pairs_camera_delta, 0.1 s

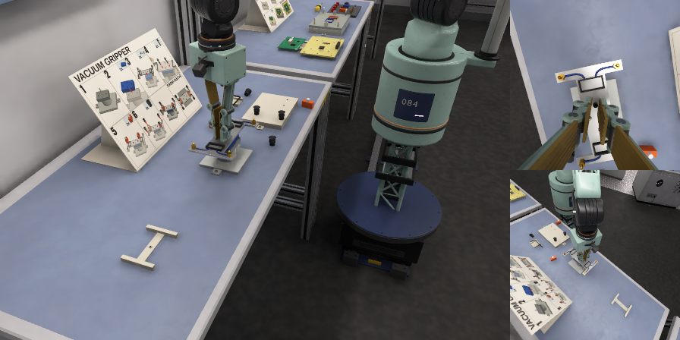R -90 -105 1113, 0 81 59, -77 -38 52, 13. Base. Camera 682, 0 -81 -59

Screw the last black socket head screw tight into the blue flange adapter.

position x=+1 y=+1 z=+1 rotation rx=+0.1 ry=+0.1 rz=-0.1 grip=+10 | base forward=+0 left=+0 turn_left=+0.0
